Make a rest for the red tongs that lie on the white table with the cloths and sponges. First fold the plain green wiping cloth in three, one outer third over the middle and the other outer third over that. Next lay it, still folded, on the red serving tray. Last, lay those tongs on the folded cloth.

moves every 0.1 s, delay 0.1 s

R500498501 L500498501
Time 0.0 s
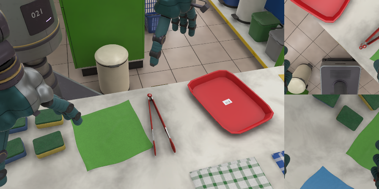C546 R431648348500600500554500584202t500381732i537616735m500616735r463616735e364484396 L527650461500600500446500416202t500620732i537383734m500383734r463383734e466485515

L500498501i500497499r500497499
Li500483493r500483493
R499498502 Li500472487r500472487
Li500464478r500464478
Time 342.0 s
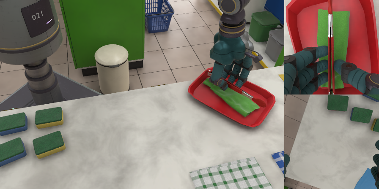C546 R376630325500600500579500561202t500381732i537616735m500616735r463616735e333473403 L585684441515599498422511439007t500519730i537483734m500483734r463483733e487557506

Re500513503
Re501515503
Re500517504
Re500517504
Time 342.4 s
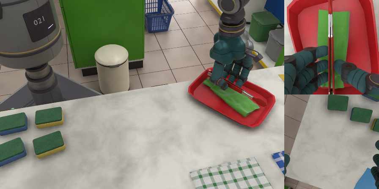C546 R376629325500600500579500561202t500381732i537616735m500616735r463616735e332476406 L585683441516599497422511439007t500519730i537483734m500483734r463483733e487556506

Re500519504
Re500519504
Re500520505
Re500520504 Le498519500
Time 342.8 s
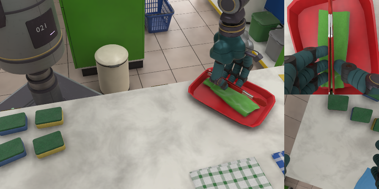C546 R376629325500600500579500561202t500381732i537616735m500616735r463616735e331482410 L585683441516599497422511439007t500519730i537483734m500483734r463483733e487558507

Re501521504
Re501521504 Le499520499
Re501520503
Re500520502 Le499520499
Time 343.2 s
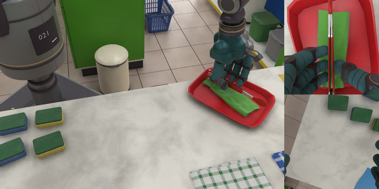C546 R376629325500600500579500561202t500381732i537616735m500616735r463616735e330488414 L585683441516599497422511439007t500519730i537483734m500483734r463483733e486560508

Re501518501
Re502517500 Le500519499
R500499501e502514499 L499499502e500518499
Re502513498 Le500517499
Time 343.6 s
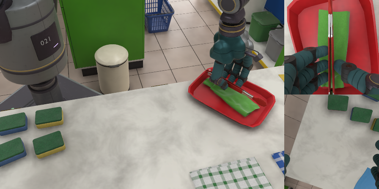C546 R376629325500600500579500561202t500381732i537616735m500616735r463616735e329494416 L585683441516599497422511439007t500519730i537483734m500483734r463483733e485564508

Re502512498 Le500515498
hold
R499499502
hold
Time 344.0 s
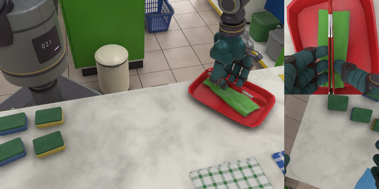C546 R376629325500600500579500561202t500381732i537616735m500616735r463616735e329498418 L585683441516599497422511439007t500519730i537483734m500483734r463483733e485566509

hold
hold
hold
hold
L500502500501500501500
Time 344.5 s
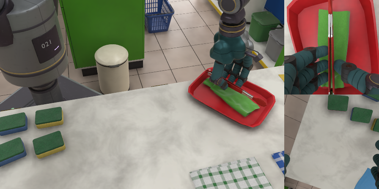C546 R376629325500600500579500561202t500381732i537616735m500616735r463616735e329498417 L585683441516599497422511439007t500519730i537483734m500483734r463483733e485566509

L500505499503500502500
R500498501 L500508499503500503500
L500507500503500502500
L500506502
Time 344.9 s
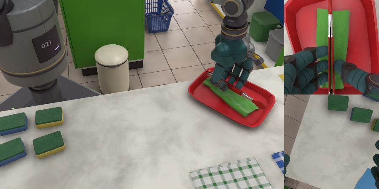C546 R376629325500600500579500561202t500381732i537616735m500616735r463616735e329498417 L585685440513599500421510439007t500519730i537483734m500483734r463483733e485576506

L498505502
Re502504496 L499503502500500500500e498542495
L498502502e497555494
L497503502e498548496
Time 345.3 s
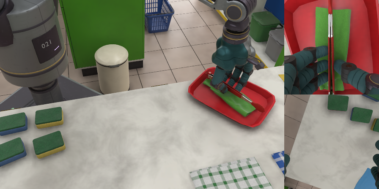C546 R376629325500600500579500561202t500381732i537616735m500616735r463616735e329498417 L586687440512599502421510439007t500519730i537483734m500483734r463483733e485588504

Le499520498
R500497502
hold
hold
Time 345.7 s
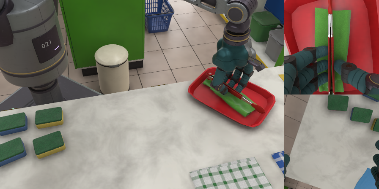C546 R376629325500600500579500561202t500381732i537616735m500616735r463616735e329497417 L586688440511599502421510439007t500519730i537483734m500483734r463483733e484602503

hold
hold
hold
L497497504
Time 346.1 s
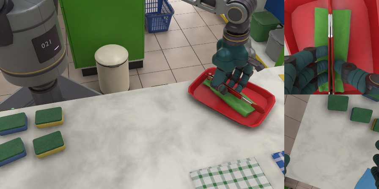C546 R376629325500600500579500561202t500381732i537616735m500616735r463616735e329497417 L586689440511599502421510439007t500519730i537483734m500483734r463483733e484601503

L497497504
hold
L497498503
hold
